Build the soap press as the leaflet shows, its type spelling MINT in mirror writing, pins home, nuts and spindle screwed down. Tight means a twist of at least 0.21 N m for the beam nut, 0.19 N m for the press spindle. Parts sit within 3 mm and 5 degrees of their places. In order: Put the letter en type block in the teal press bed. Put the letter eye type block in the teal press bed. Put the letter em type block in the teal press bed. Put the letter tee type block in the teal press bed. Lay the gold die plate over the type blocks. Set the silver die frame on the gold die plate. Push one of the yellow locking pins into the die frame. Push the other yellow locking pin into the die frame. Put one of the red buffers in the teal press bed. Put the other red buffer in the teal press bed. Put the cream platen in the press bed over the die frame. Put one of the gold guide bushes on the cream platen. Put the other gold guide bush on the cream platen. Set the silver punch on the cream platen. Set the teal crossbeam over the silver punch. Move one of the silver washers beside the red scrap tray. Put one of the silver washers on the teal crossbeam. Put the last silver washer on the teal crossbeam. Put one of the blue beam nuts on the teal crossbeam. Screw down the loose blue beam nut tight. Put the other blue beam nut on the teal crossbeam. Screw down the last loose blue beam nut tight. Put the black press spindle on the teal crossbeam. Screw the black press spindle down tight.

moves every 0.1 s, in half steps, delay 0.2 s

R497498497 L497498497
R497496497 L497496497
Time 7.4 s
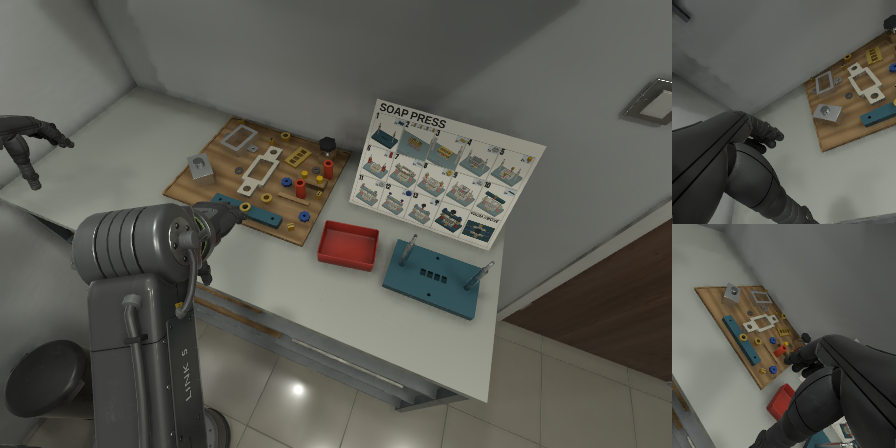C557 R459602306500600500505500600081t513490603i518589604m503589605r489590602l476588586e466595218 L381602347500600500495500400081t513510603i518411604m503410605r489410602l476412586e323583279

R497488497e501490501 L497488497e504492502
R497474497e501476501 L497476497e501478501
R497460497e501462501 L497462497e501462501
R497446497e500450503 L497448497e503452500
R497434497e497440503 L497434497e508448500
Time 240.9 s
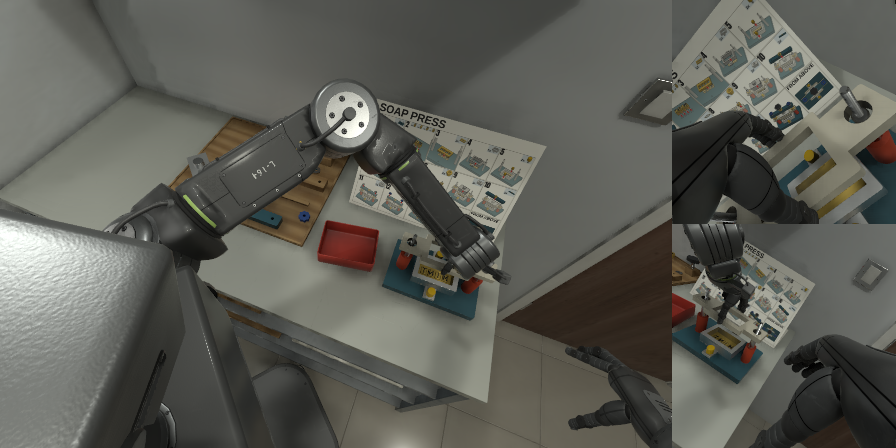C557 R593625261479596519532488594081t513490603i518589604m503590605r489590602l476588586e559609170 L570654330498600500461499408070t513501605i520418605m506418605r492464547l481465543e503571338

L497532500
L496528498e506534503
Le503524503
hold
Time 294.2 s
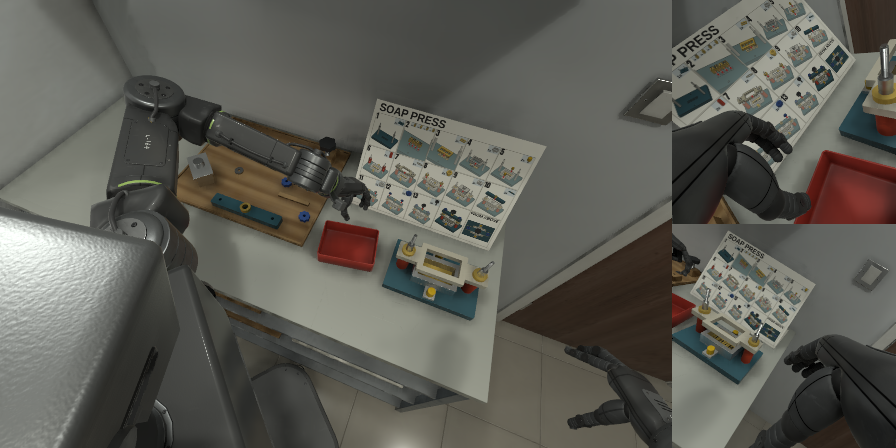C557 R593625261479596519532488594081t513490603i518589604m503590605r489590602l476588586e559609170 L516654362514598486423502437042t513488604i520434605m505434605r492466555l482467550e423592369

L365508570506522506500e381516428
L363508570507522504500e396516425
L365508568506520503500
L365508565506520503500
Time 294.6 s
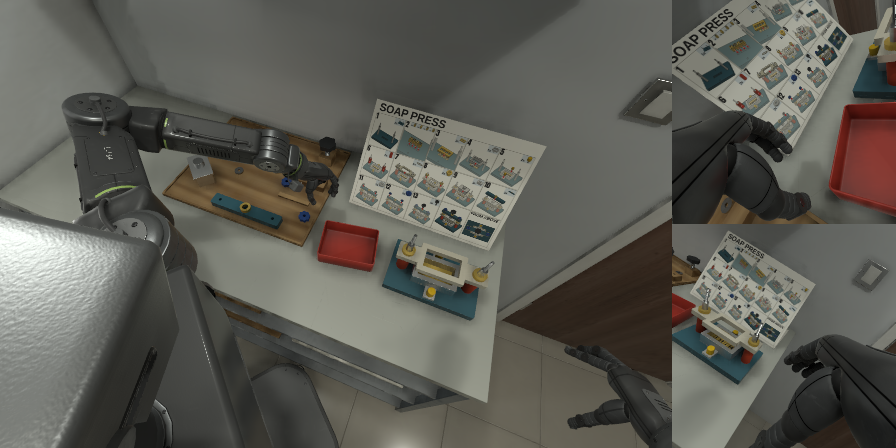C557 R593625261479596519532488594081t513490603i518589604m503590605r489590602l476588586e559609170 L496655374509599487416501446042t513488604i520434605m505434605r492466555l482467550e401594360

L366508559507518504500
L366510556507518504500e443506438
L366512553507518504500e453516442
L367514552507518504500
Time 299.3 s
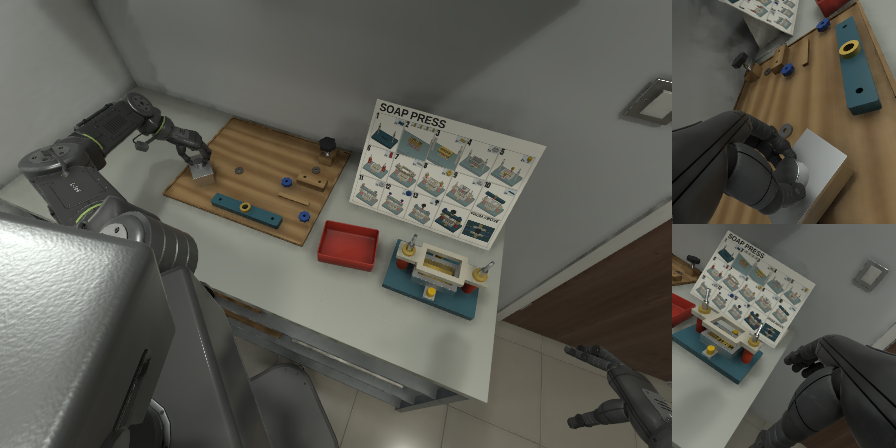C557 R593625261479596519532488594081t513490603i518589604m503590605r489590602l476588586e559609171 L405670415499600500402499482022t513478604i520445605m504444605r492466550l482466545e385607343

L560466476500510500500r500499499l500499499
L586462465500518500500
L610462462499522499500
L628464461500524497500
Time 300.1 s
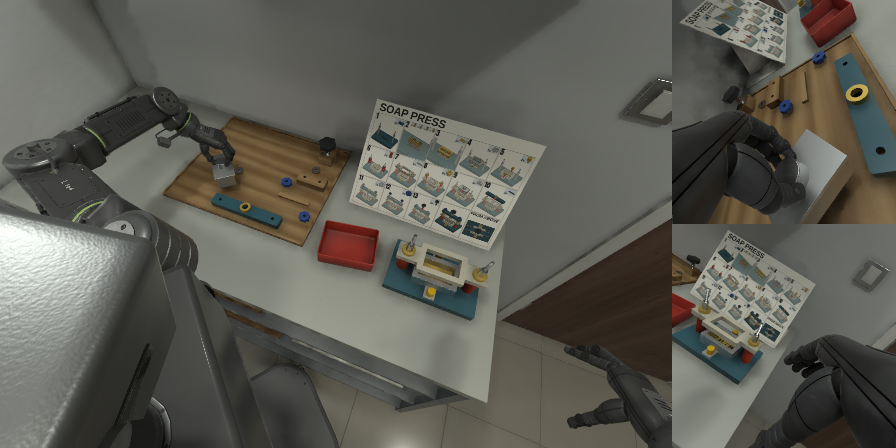C557 R593625262479596519532489594081t513490603i518589604m503590605r489590602l476588586e559609170 L428663409499600500400499495021t513478604i520445605m504444605r492465548l482465543e383603342

L647468465499518499500
L646468468500514497500
L648468472
L651468475
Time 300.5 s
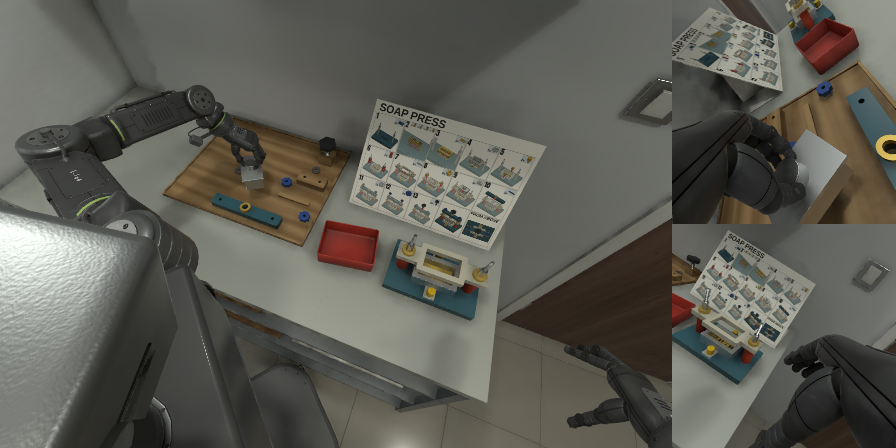C557 R593625262479596519532489594081t513490603i518589604m503590605r489590602l476588586e559609170 L450659403499600500400499507021t513478604i520445605m503444605r492464547l482465543e387600348

L653466478
L656464478501498499500
L655462477501494499500
L653462473501490499500
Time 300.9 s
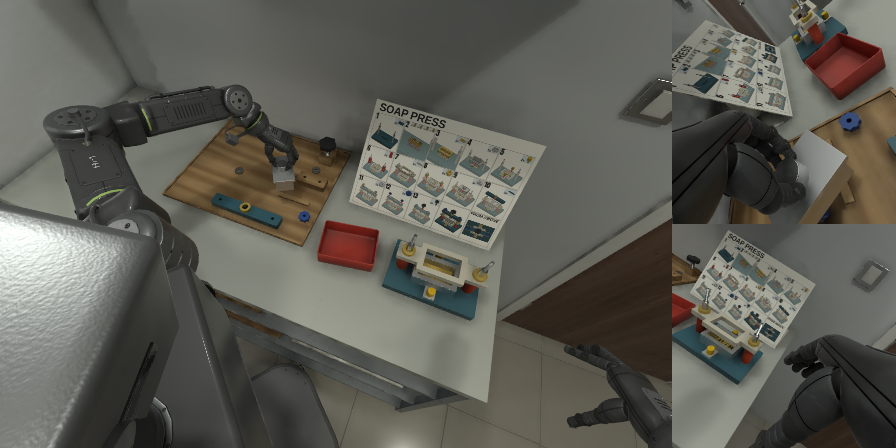C557 R593625262479596519532489594081t513490603i518589604m503590605r489590602l476588586e559609170 L473655400499600500401499511021t513478604i520445605m503444605r492464547l482465543e396596356

L651462470500486497500
L646462468500484497500
L645462464500480497500
Re501500504 L647460457501476499500e608468532
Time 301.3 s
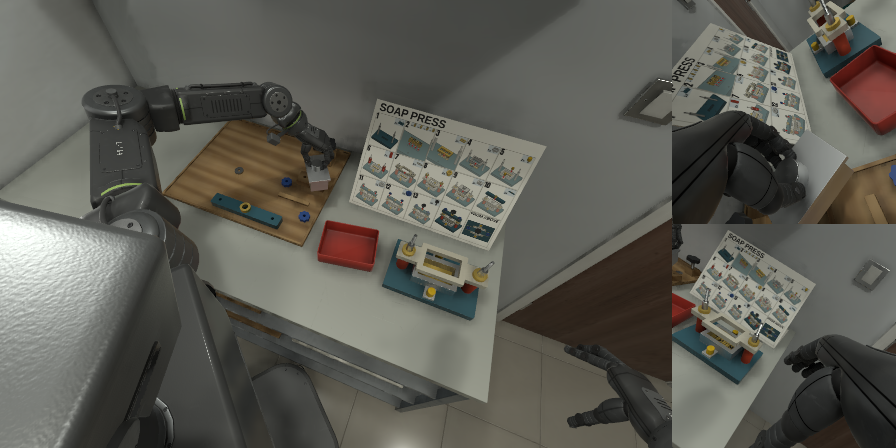C557 R593625262479596519532489594081t513490603i518589604m503590605r489590602l476588586e559609170 L497650396499600500400499507021t513478604i520445605m503444605r492464547l482465543e410592365

L646458447501472499500e611462527
L643456438501468499500e613458520
L635456427501464499500e614458513
L627456415503460497500e613458506
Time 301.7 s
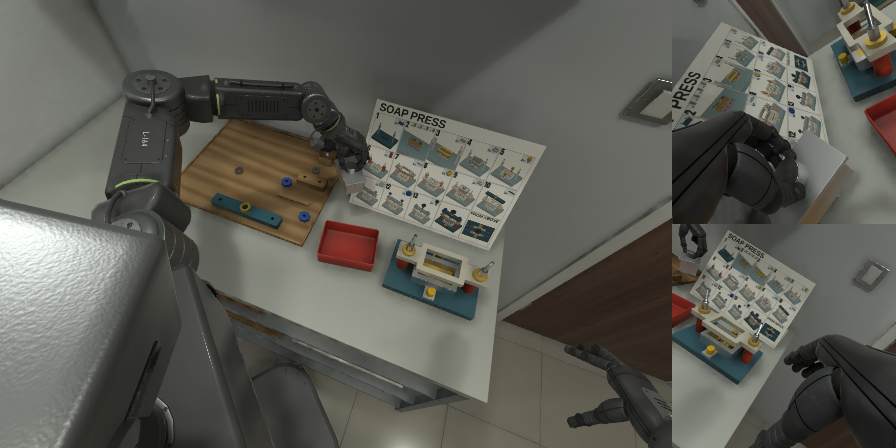C557 R593625262479596519532489594081t513490603i518589604m503590605r489590602l476588586e559609170 L519646390499600499400499495021t513478604i520445605m503444605r492464547l482465543e426588370

L617458402503458497500e615460499
L609460394503456497500e620458490
L600464388503454497500e622462483
L595470382502452496500e629464473
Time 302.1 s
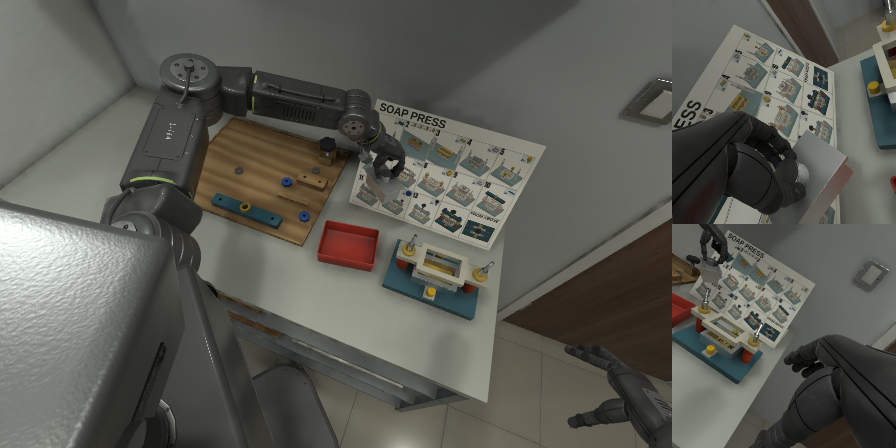C557 R593625261479596519532489594081t513490603i518589604m503590605r489590602l476588586e559609170 L540640378498600499403498476021t513478604i520445605m503444605r492464547l482465543e443582371

L588476375500450497500e635468462
L581482368500450497500e638470451
L574492363501450499500e643478438
L568504363501450499500e645486426
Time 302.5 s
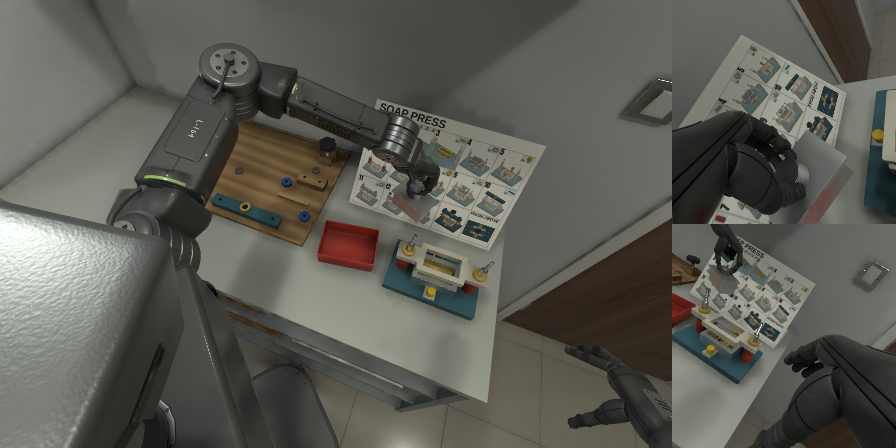C557 R593625261479596519532489594081t513490603i518589604m503590605r489590602l476588586e559609170 L555636360499600500412499452021t513478604i520445605m503444605r492464547l482465543e462576368

L560520374501452499500e635482416
L548536394500458497500t502469487i497517494m501516493e618480412
L531544426500468497500e591486424
L515542458501480499500e559498449
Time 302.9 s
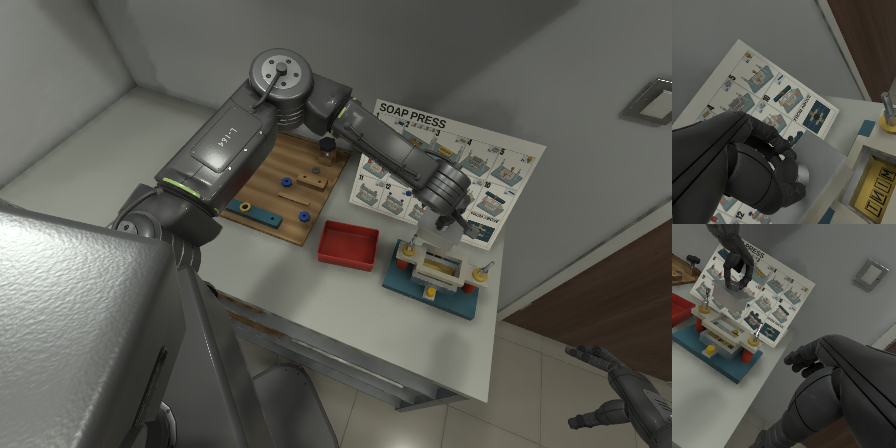C557 R593625261479596519532488594081t513490603i518589604m503590605r489590602l476588586e559609170 L566637340499600500428499431021t513478604i520445605m503444605r492464547l482465543e484573358

L503532480e532506472
Le516508488
hold
L497498500
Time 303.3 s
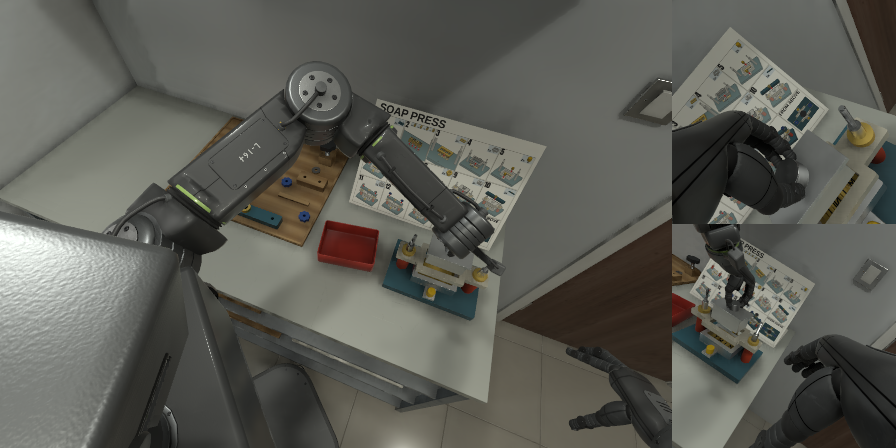C557 R594625261479596519532488594081t513490603i518589604m503590605r489590602l476588586e559609170 L571645330500600500438500421021t512478604i520445605m504443605r492464547l482465543e495572348

hold
hold
hold
hold
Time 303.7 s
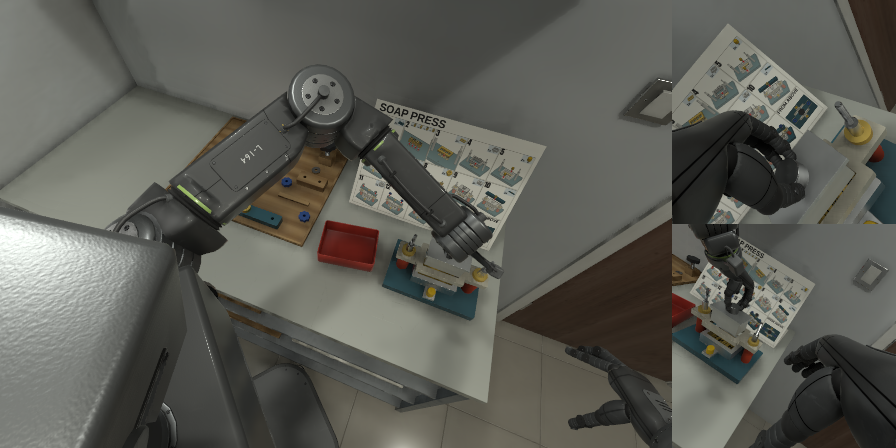C557 R593625261479596519532488594081t513490603i518589604m503590605r489590602l476588586e559609170 L571646330500600500439500421021t512478604i520445605m504443605r492464547l482465543e495572348

L494494503
hold
hold
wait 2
L497496500499498499500
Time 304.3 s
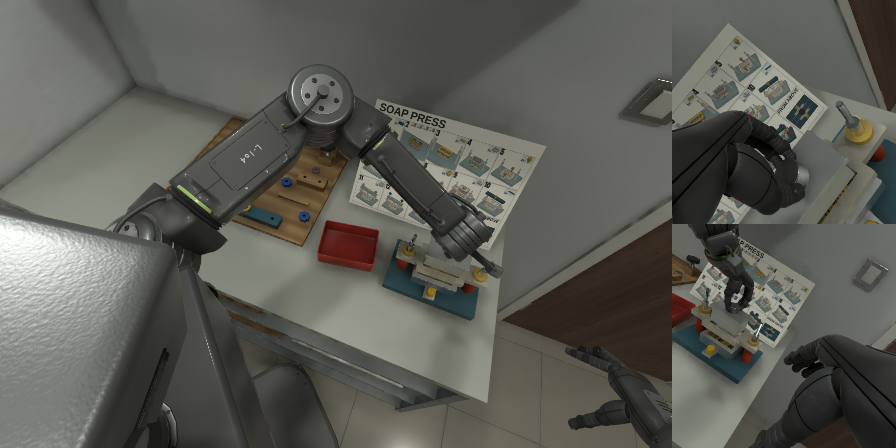C557 R593625261479596519532488594081t513490603i518589604m503590605r489590602l476588586e559609170 L570646330500600500439500421021t512478604i520445605m504443605r492464547l482465543e495572348

L496502501499494499500
L496506501500492500500
L496508501500494500500
L497508500
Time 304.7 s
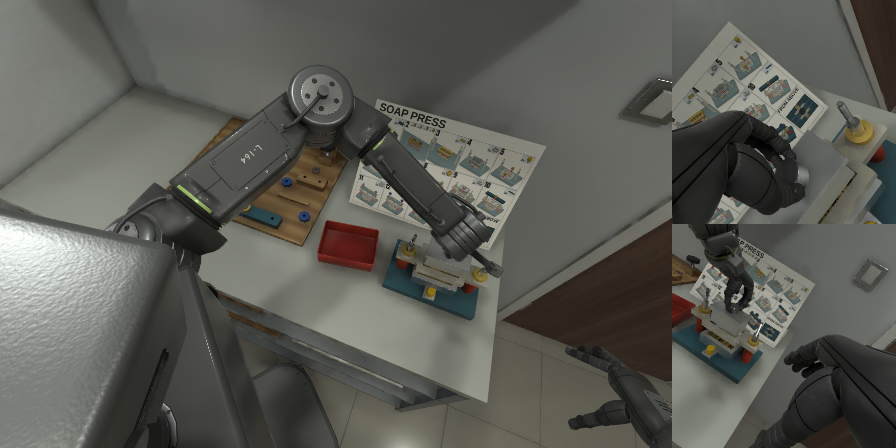C557 R593625261479596519532488594081t513490603i518589604m503590605r489590602l476588586e559609170 L570646330500600500440500420021t512478604i520445605m504443605r492464547l482465543e495573348

L497508500
L497508500
L496510501
L496510501
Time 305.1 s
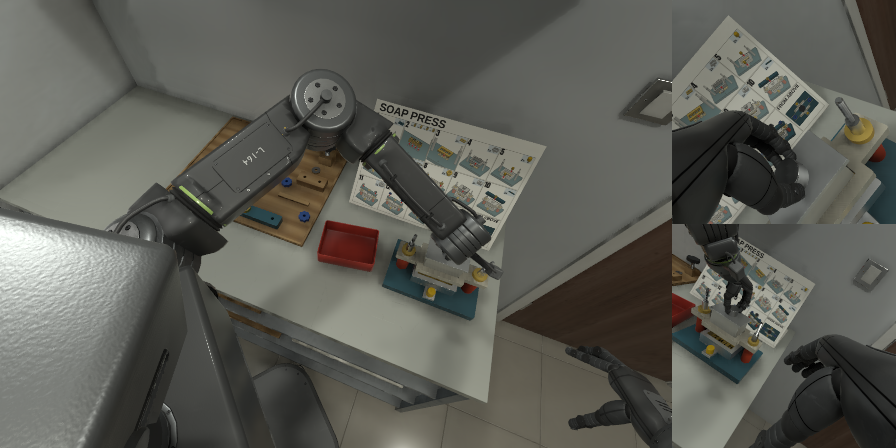C557 R594625261479596519532488594081t513490603i518589604m503590605r489590602l476588586e559609170 L571648330500600500442500419021t512478604i520445605m504443605r492464547l482465543e496574348

L497508500
L497508500
L497508500
L497510500
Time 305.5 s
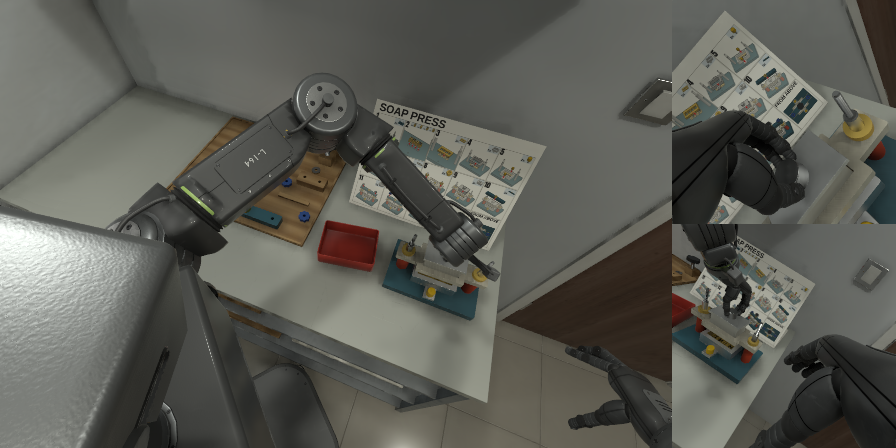C557 R593625261479596519532488594081t513490603i518589604m503590605r489590602l476588586e559609170 L571651330500600500442500419021t512478604i520445605m504443605r492464547l482465543e496575348

L497510500
L497510500
L497508500
L497508500e504502496
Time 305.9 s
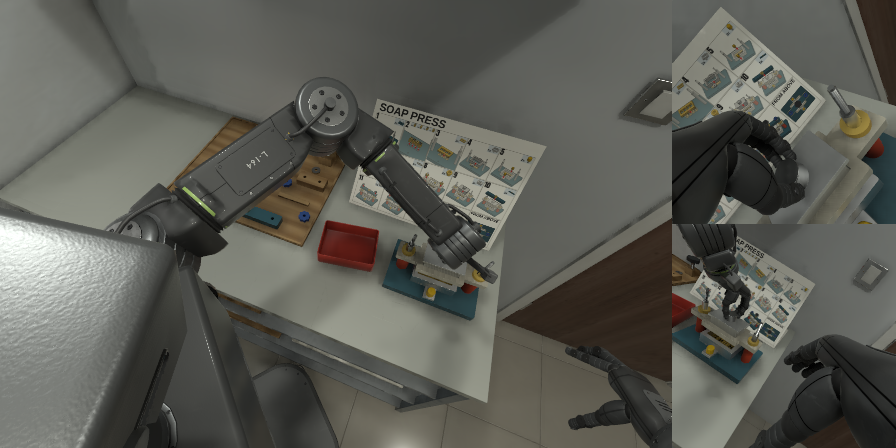C557 R593625261479596519532488594081t513490603i518589604m503590605r489590602l476588586e559609170 L571653330500600500442500419021t512478604i520445605m504443605r492464547l482465543e497577348

L497508500
L497510500t504469487
L497510500
L496510498
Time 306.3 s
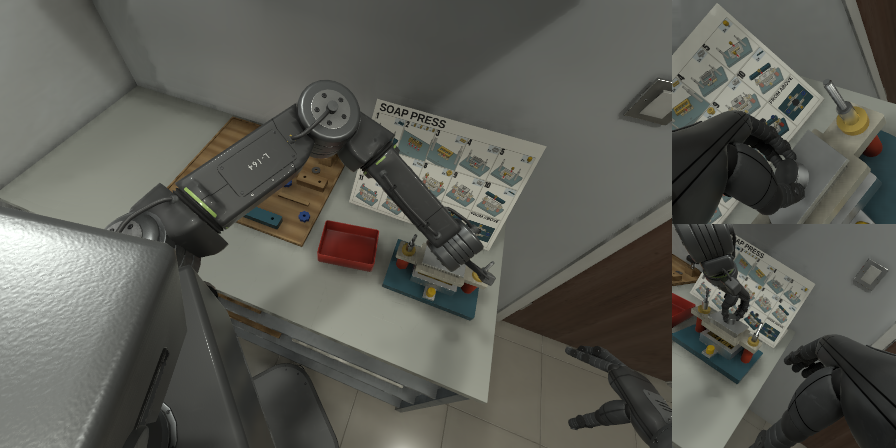C557 R593625261479596519532488594081t513490603i518589604m503590605r489590602l476588586e559609170 L571655330500600500442500419021t512478604i520445605m504443605r492464547l482465543e498578347

L496510498
L494506500
hold
hold
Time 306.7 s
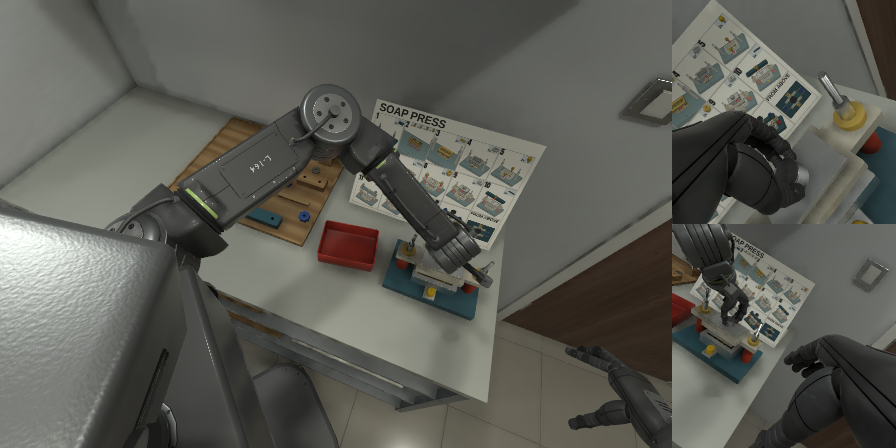C557 R593625261479596519532488594081t513490603i518589604m503590605r489590602l476588586e559609170 L571658330500600500442500419021t512478604i520445605m504443605r492464547l482465543e498579347

L497498500
L497498500
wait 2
L497500500t502483495i498509497m501509497
L496498501t500501500i500501500m500501500
Li500499500m500499500
L496494501t500501500i500498500m500498500
L497490500t500501500i500498500m500498500
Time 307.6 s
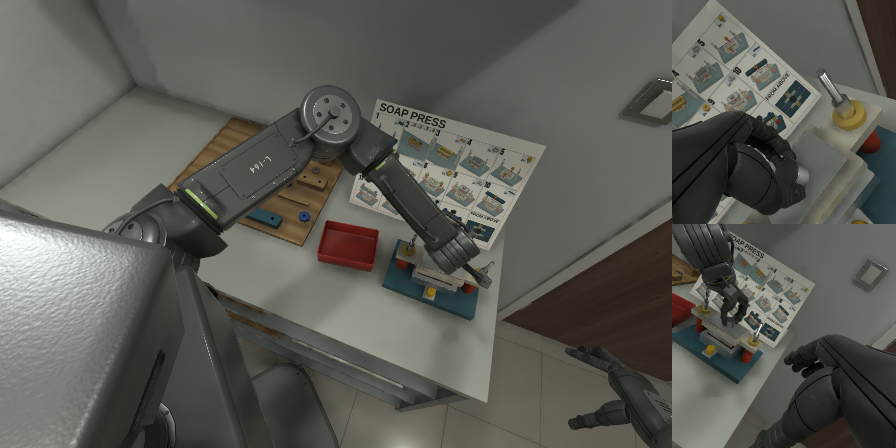C557 R593625261479596519532488594081t513490603i518589604m503590605r489590602l476588586e559609170 L571658330500600500442500419023t512480605i520445605m504443605r492464547l482465543e498579347

L496482498t500502500i500498500m500498500
L497474500t500507500i500492500m500492500r500500502l500500501
L497470500t500507500i500491500m501492500r500501503l501502503
L499476501m501495500r500503504l500502504
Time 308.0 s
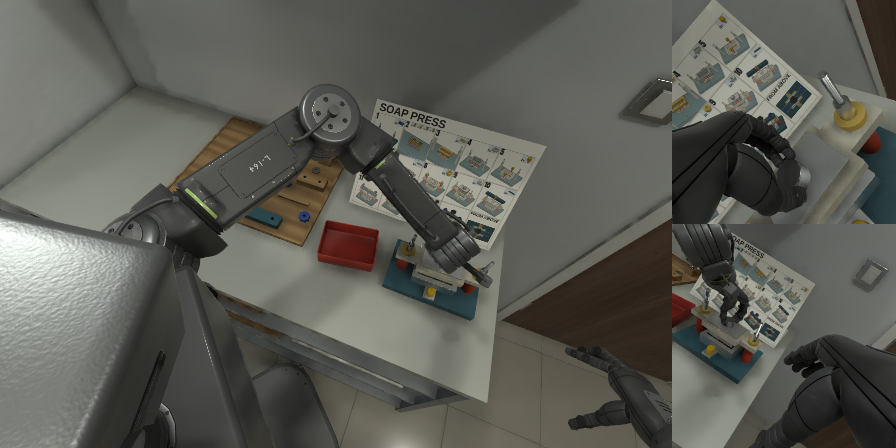C557 R593625261479596519532488594081t513490603i518589604m503590605r489590602l476588586e559609170 L571657330500600500442500419028t512482605i520442606m504440606r492464547l482465543e498579347

Lt501502500r500501505l500501502
Ll500500502
Lr500499503
Lr500500502
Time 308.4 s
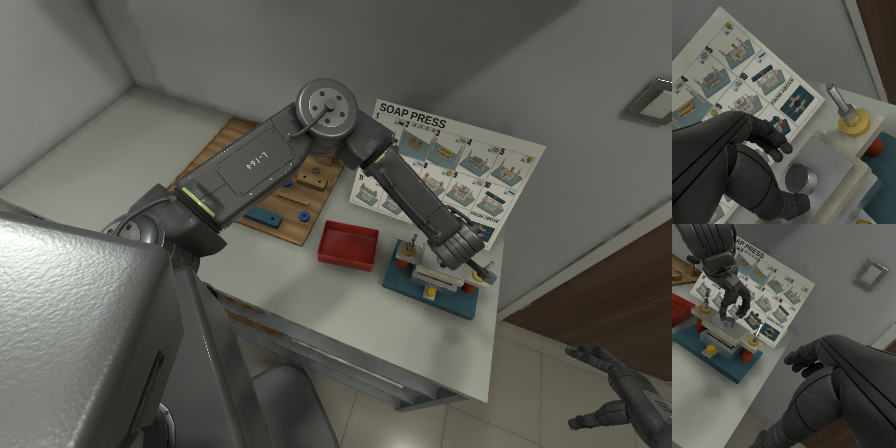C557 R593625261479596519532488594081t513490603i518589604m503590605r489590602l476588586e559609170 L571653330500600500442500419042t512488605i520433606m505433606r492467552l482467547e497577348

Ll500500501
L496496501l500500501
L490480510500502500500l500500502
L481462521e474472516
L459442539500506500500
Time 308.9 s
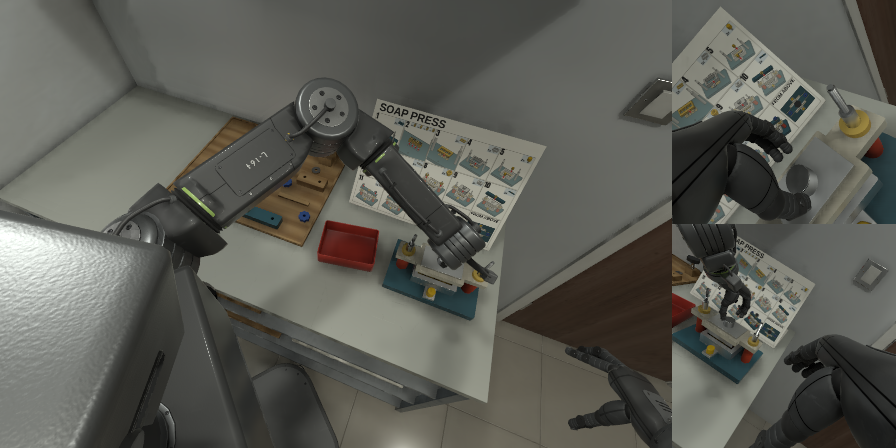C557 R593625261479596519532488594081t513490603i518589604m503590605r489590602l476588586e559609170 L571653330500600500442500419043t513488605i520433606m505433606r492466555l482467548e497577348

L439432555500510500500
L418430570500514500500
L402438580500514500500e378464566
L389454581500512500500
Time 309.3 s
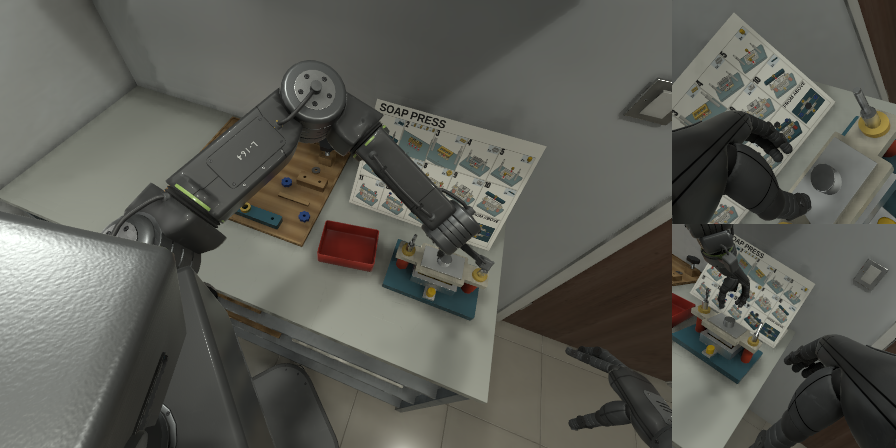C557 R594625261479596519532488594081t513490603i518589604m503590605r489590602l476588586e559609170 L566646335500600500439500420043t513488605i520433606m505433606r492466555l482467550e491572352

L381472581500510500500t500501500m500499500
L375492575499508501500
L371510570
L370526563
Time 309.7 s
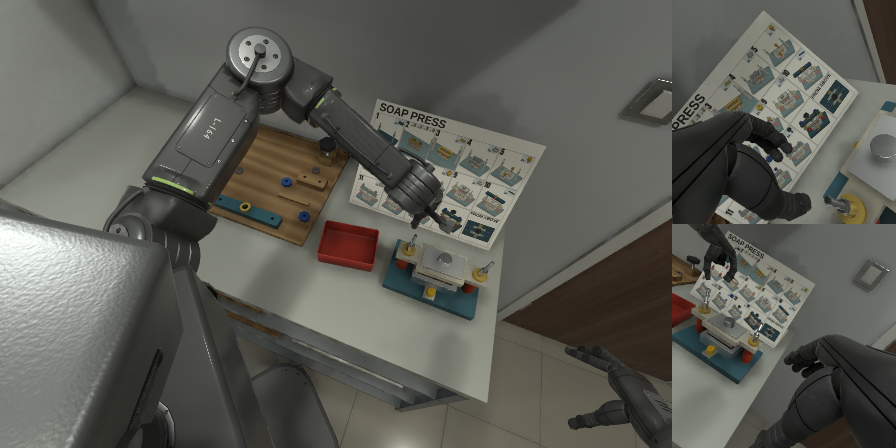C557 R593625261479596519532488594081t513490603i518589604m503590605r489590602l476588586e559609170 L551638348501600500434501425043t513488605i520433606m505433606r492466555l482467550e471567363

L370538558e355566528
L369548553501498501500e351584518
L369552551e349592503
L367554549501494501500e349590489
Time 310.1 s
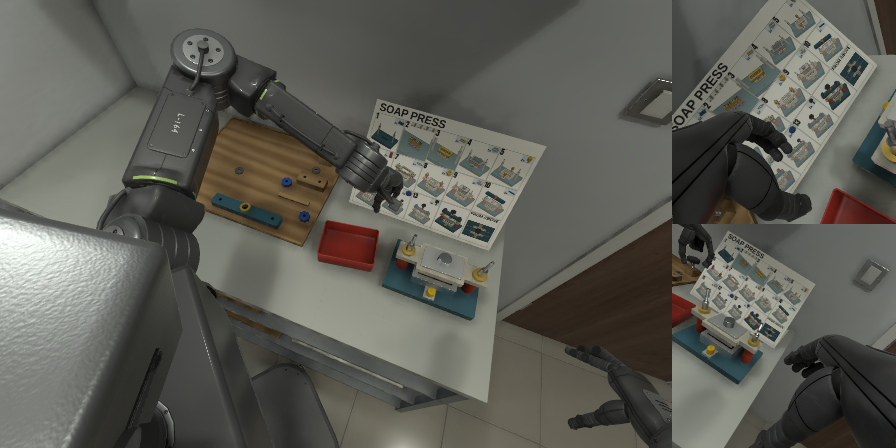C557 R593625261479596519532488594081t513490603i518589604m503590605r489590602l476588586e559609170 L532640358501600499432500426044t513489605i520433606m505432606r492466555l482467550e448574370

L367554549501492501500
L367554546501490501500
L369554545501490501500
L369554536499488501500
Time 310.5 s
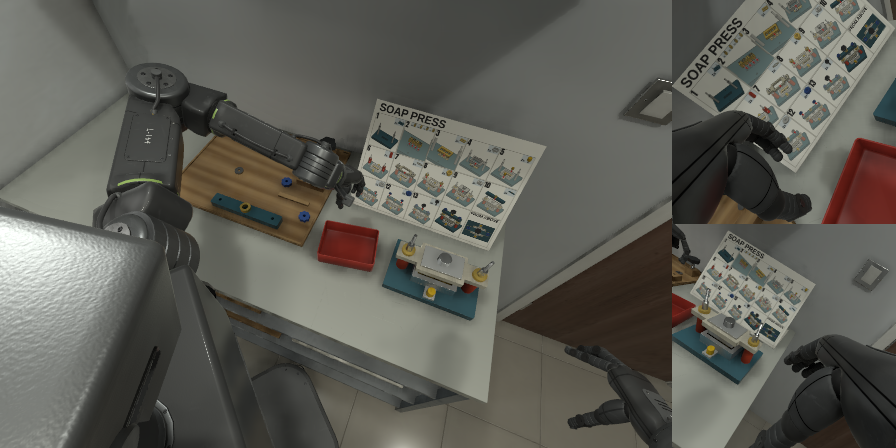C557 R593625261479596519532488594081t513490603i518589604m503590605r489590602l476588586e559609170 L512649367501600500434500425044t513489605i520433606m505432606r492466555l482467550e424588370

L368554532499486501500
L366552528500484500500
L364548525501482501500
L361544522501480501500
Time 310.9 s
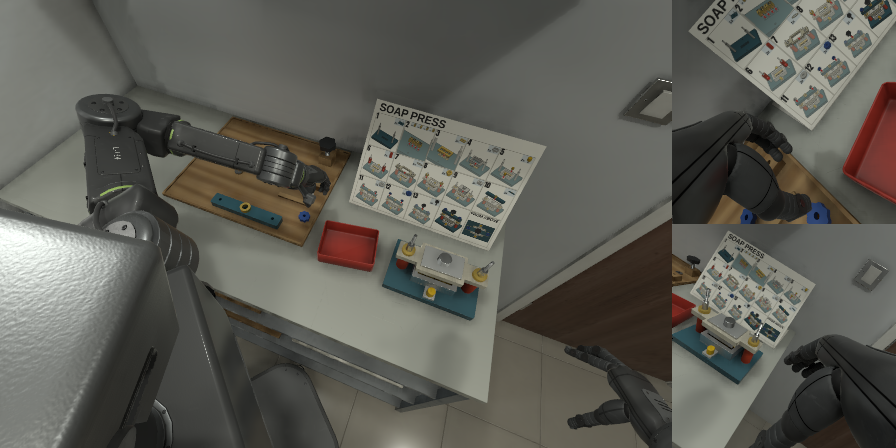C557 R593625261479596519532488594081t513490603i518589604m503590605r489590602l476588586e559609170 L491657374501600499438500421044t513489605i520433606m505432606r492466555l482467550e402596360

L358540519501478501500
L360538515501478501500
L364536514501478501500e429500399
L375532511500478500500
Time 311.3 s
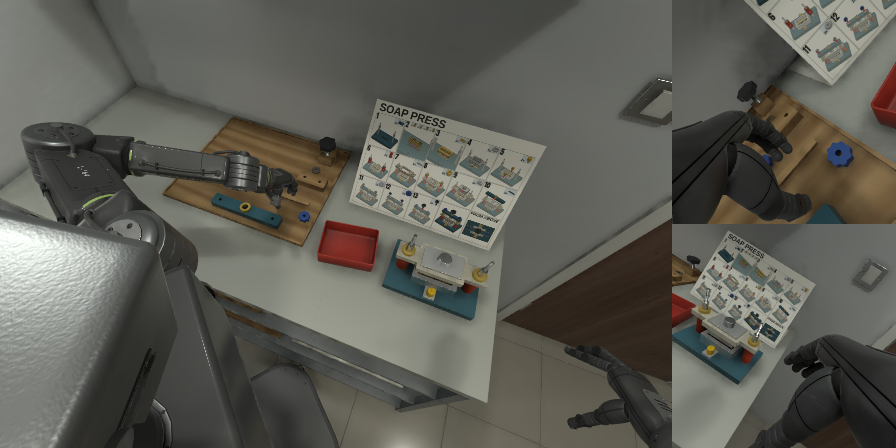C557 R593625261479596519532488594081t513490603i518589604m503590605r489590602l476588586e559609170 L470665378501600500447500415044t513489605i520433606m505432606r492466555l482467550e385599346

L392528509500480500500
L419526505500484500500
L445522503
L467514501501494501500
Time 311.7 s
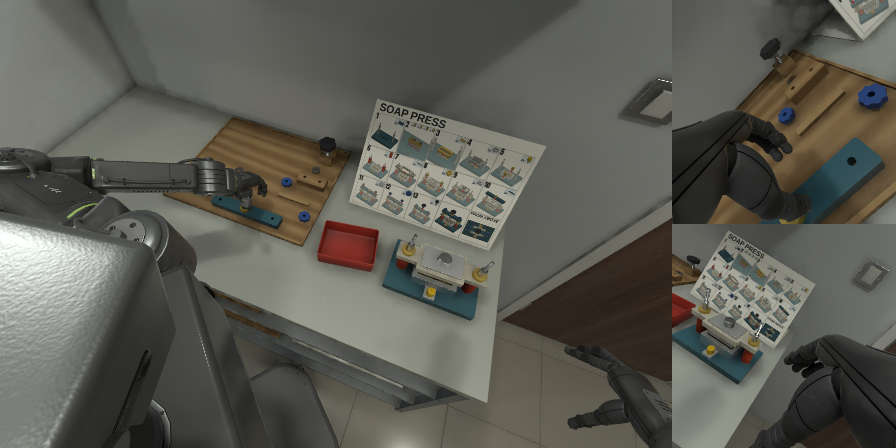C557 R593625261479596519532488594081t513490603i518589604m503590605r489590602l476588586e559609171 L451670380501600500457500410044t513489605i520433606m505432606r492466555l482467550e375599331

L483508500
hold
L496500498500498500500
L499498499
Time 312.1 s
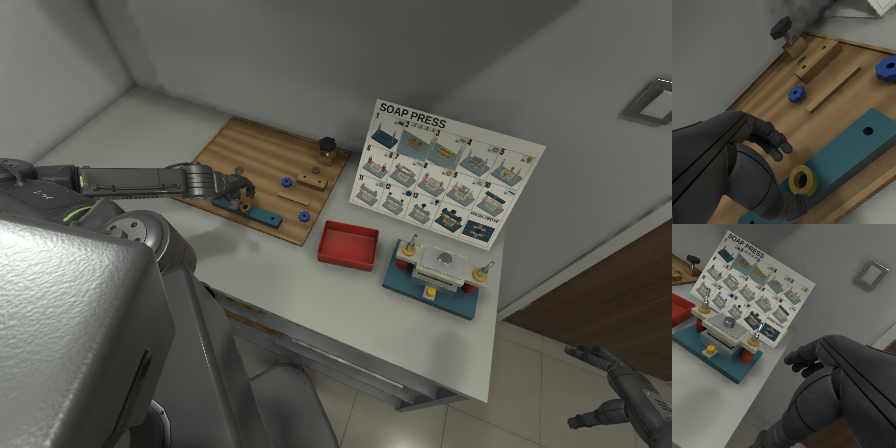C557 R593625261479596519532488594081t513490603i518589604m503590605r489590602l476588586e559609171 L444673381500600500461500408044t513489605i520433606m505432606r492466555l482467550e373599327

hold
hold
L499504499
L500508497
L500512497
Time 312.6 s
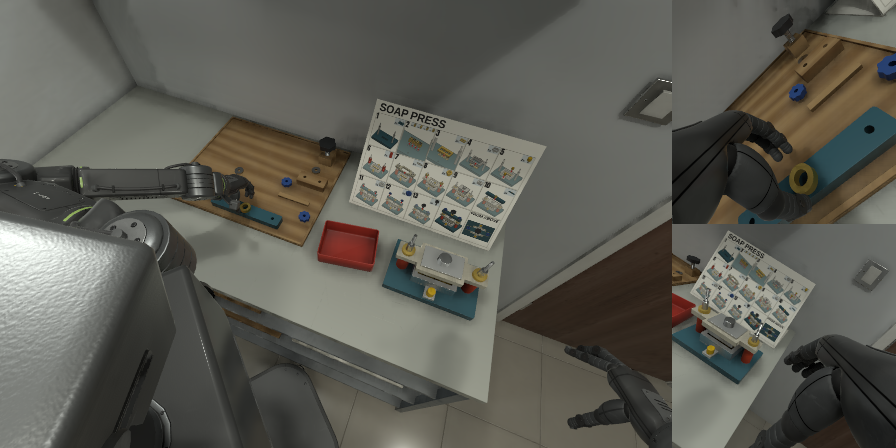C557 R593625261479596519532488594081t513490603i518589604m503590605r489590602l476588586e559609171 L443673381500600500462500408044t513489605i520433606m505432606r492466555l482467550e373599327

L500514497
L499514496499500501500
L497514497
L497514497
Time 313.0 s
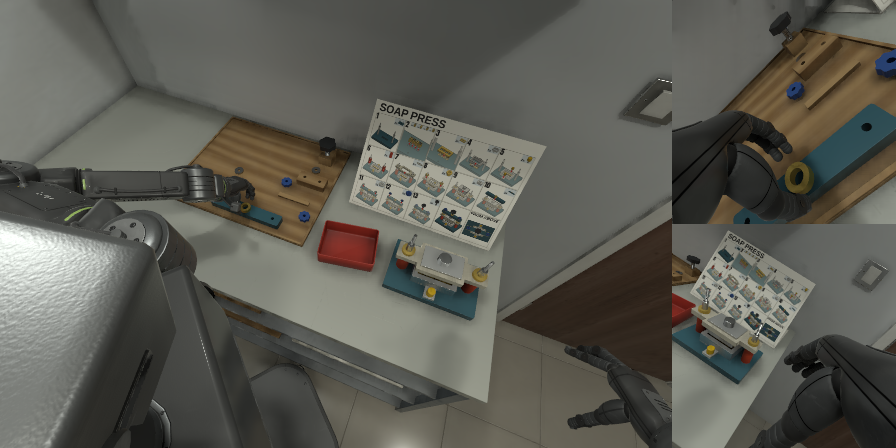C557 R593625261479596519532488594081t513490603i518589604m503590605r489590602l476588586e559609171 L444675381500600500462500408044t513489605i520433606m505432606r492466555l482467550e373600327

L499514499
L499516499
L499514499
L499516499
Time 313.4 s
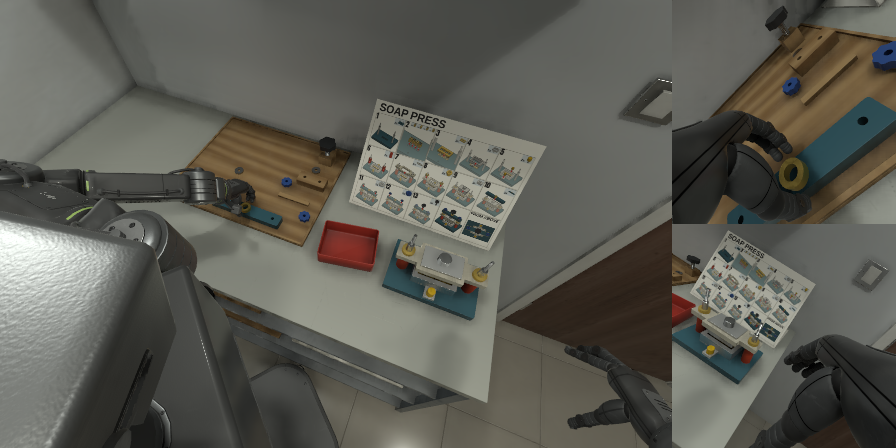C557 R593625261479596519532488594081t513490603i518589604m503590605r489590602l476588586e559609171 L443677380500600500462500408044t513489605i520433606m505432606r492466555l482467550e374601328

L499514499
L499514499
L499512499
hold
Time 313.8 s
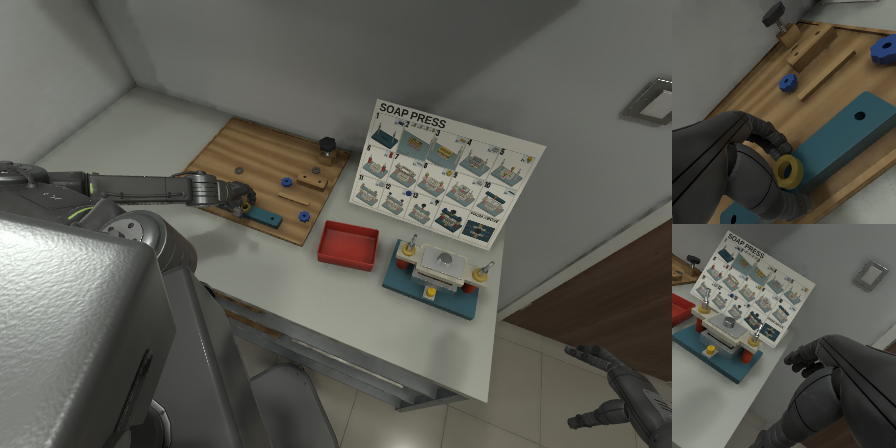C557 R593625261479596519532488594081t513490603i518589604m503590605r489590602l476588586e559609171 L443680380500600500462500408044t513489605i520433606m505432606r492466555l482467550e374602328

hold
hold
L499500499
hold
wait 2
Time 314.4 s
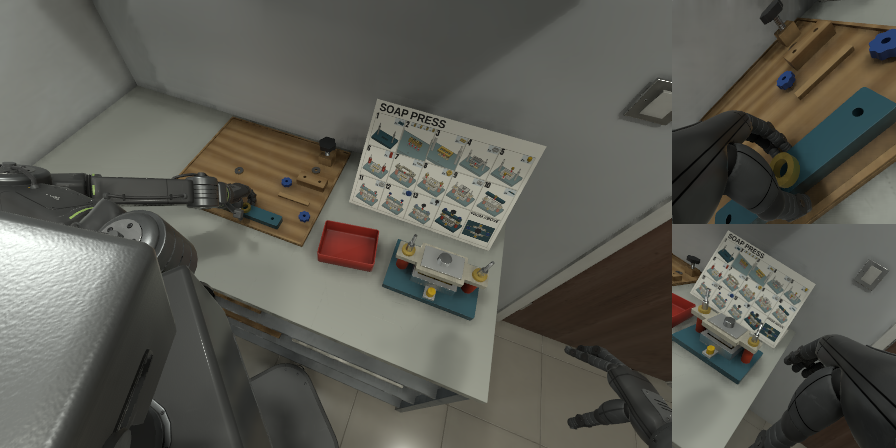C557 R593625261479596519532488594081t513490603i518589604m503590605r489590602l476588586e559609171 L443681380500600500462499408044t513489605i520433606m505432606r492466555l482467550e374603328

hold
L500500497
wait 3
Lt500497500i500503500m500503500
L499502499t500492500i500508500m500509500
Lt500488500i500512500m500512500
Lt500496499i500503499m500502499
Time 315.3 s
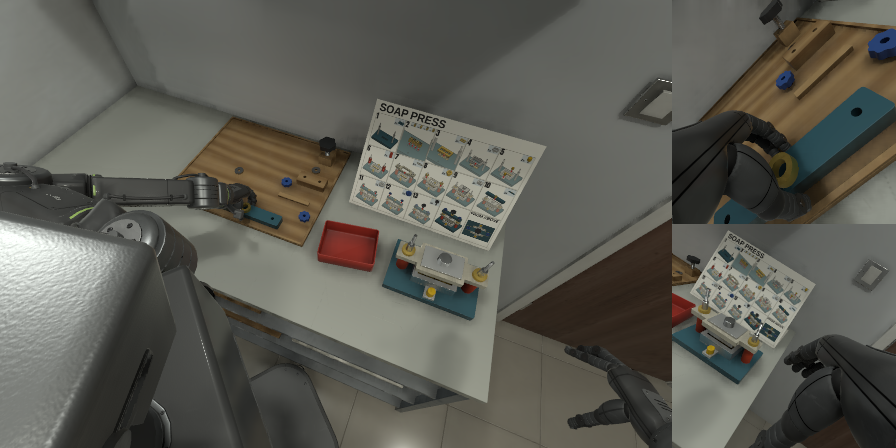C557 R593625261479596519532488594081t513490603i518589604m503590605r489590602l476588586e559609171 L444682380500600500462499408041t513488605i520435606m505434606r492466555l482467550e374603328

Lt501485497i499507498m500507497r500500499l500500499
L499500496t503470489i498514495m500513494r500500497l501500498
Lt504463484i498520494m499518492
Ll501500498
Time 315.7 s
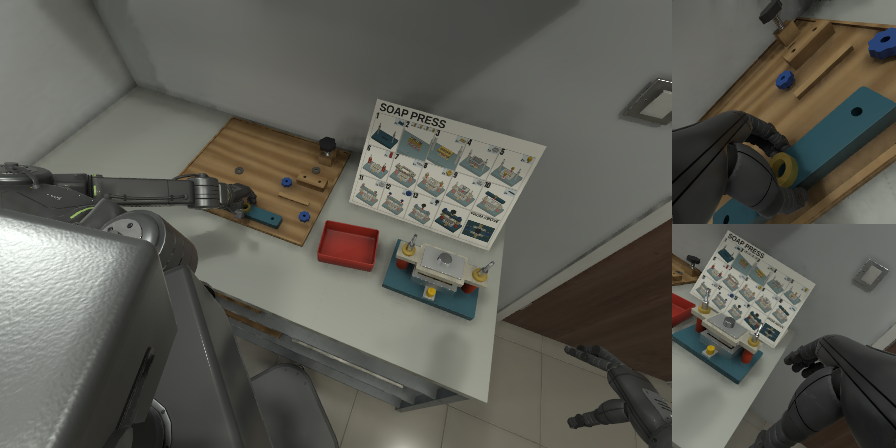C557 R593625261479596519532488594081t513490603i518589604m503590605r489590602l476588586e559609171 L444682380500600500462500408031t513482604i520438605m505438605r492466555l482467549e374603328

Lt504463483i497523493m499521492r500500498l500500498
Li497523493r499500498
L499496499r499500498l500500498
L499490499r500500498
L503480497
L519472491500502500500r500499498l500499498
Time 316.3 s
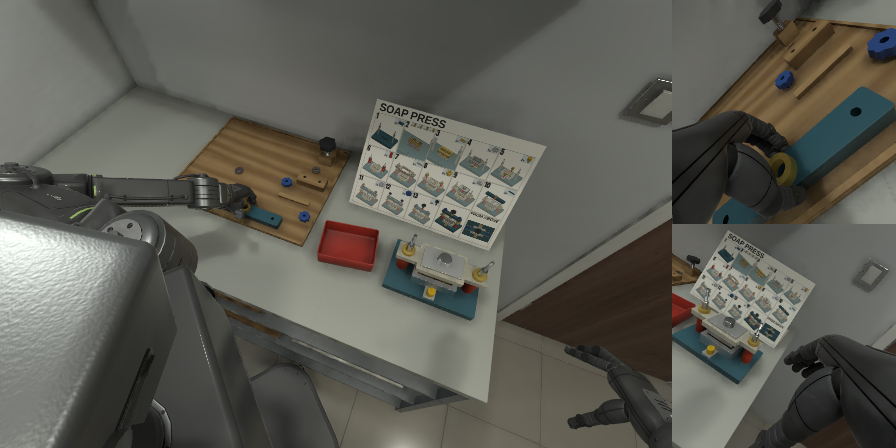C557 R593625261479596519532488594081t513490603i518589604m503590605r489590602l476588586e559609171 L444682380500600500462499408030t512481604i520439605m504438605r491466550l482467546e375603328

L539462485501504499500e507500513
L567456478501506499500e518508530
L590446472501508499500e530510549
L612444470500510500500t505462482i498522493r500499499l500499499e550498582
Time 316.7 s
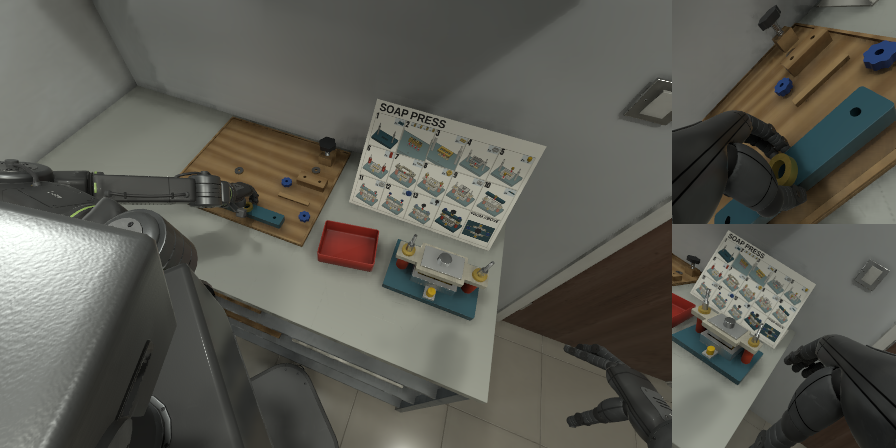C557 R593625262480596519532489594081t513490603i518589604m503590605r489590602l476588586e559609171 L447679379500600499461499408030t512481604i520439605m504439605r492466548l482466544e375603329

L624444470500512500500e572472611
L634448472500512500500e597452631
L638450476500510500500e620444634
L641452476500508500500
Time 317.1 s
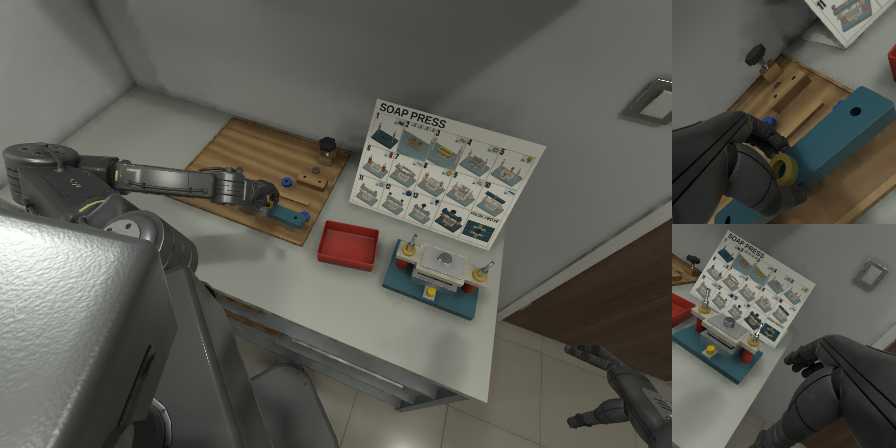C557 R593625262480596519532489594081t513490603i518589604m503590605r489590602l476588586e559609171 L464672375500600499456499410030t512481604i520439605m504439605r492465547l482465543e381603340

L642450475499508499500
L642450478
L642448481501506499500
L642448486501504499500
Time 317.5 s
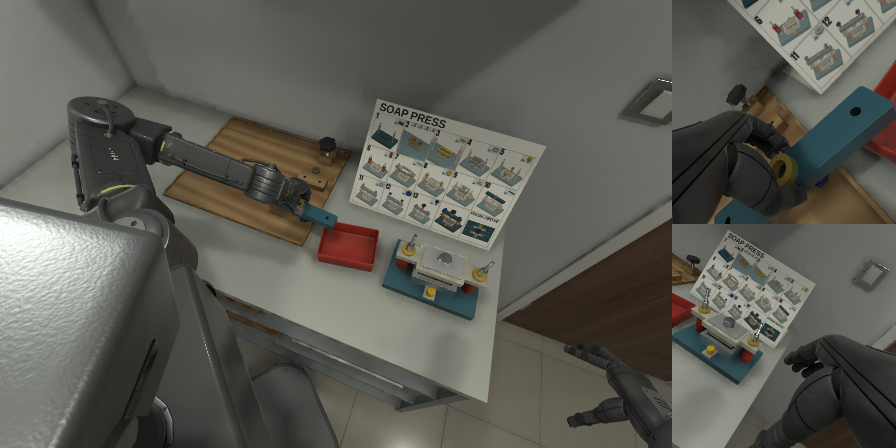C557 R593625262479596519532489594081t513490603i518589604m503590605r489590602l476588586e559609170 L486666372499600499452499412030t513481604i520439605m504439605r492465547l482465543e400595359

L642448486
L640448485
L639446481e647464520
L635444474e648462508
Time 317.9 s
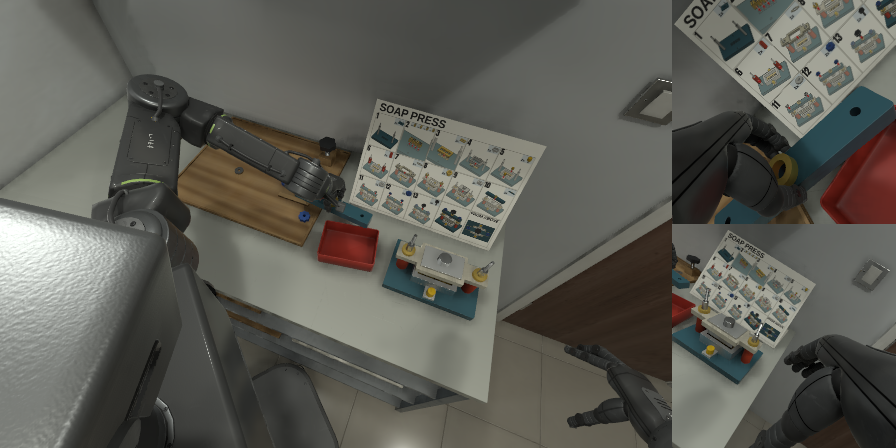C557 R593625262479596519532489594081t513490603i518589604m503590605r489590602l476588586e559609170 L508659371499600499450499413030t513481604i520439605m504439605r492465547l482465543e423591369

L634444466501498499500e644462498
L633444456500496500500e650456484
L631444444500494500500e654448470
L626444429501494499500e652432454
